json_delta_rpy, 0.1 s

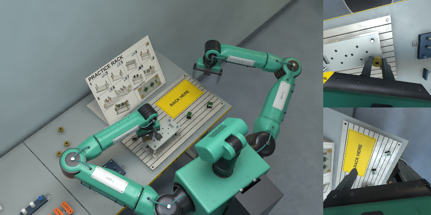R 513 -326 193, 0 1 -100, -76 -65 -1, 110. L 442 80 96, 0 0 -100, 21 98 0, 25. Base. Camera -269 593 1616, 44 -36 -82, -59 -81 4

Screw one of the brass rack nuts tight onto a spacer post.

{"left": {"position": {"x": -0.2, "y": -0.3, "z": -0.3}, "rotation": {"roll": -0.3, "pitch": 0.2, "yaw": -11.9}, "grip": 0.00}}
